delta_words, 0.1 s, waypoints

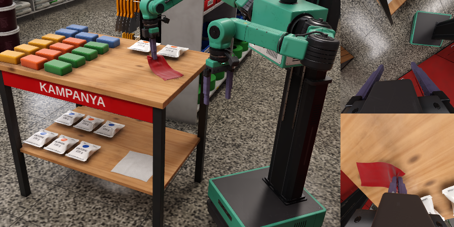R -58 637 1703, 11 99 -5, -45 10 89, 4. L 172 579 1170, 3 100 -5, 86 0 52, 78. Camera 1502, 1 48 88, 100 -2 0

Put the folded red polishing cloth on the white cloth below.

R right 3 up 52 near 1 tipnear 7 cw 9 tipright 3 close 4 L right 0 tipaway 1
